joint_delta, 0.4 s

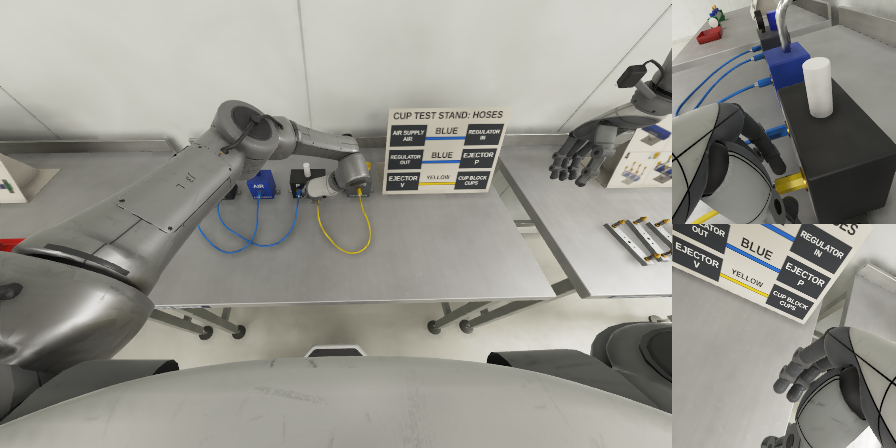R joints 54 100 -54 91 -79 82 -160, 479 -520 1165, -50 13 -86, 83 -21 -52, 43, tips 14 21 134, 25 80 135, 7 80 135, -11 81 131. L joints 87 8 -114 48 -101 83 -14, 690 51 880, 35 4 -94, 9 -100 0, 13, tips 16 -31 122, 18 -72 123, 7 -47 72, -11 -45 64. Torso joints 822. Base. Camera 128 -5 1509, 57 -1 -82, -2 -100 0

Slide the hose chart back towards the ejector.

R500500500501500500500500t500500500i500499500m500499500r500499500 L526523505559508515527502t500502500i499499501m500500507r500501507 B500500500
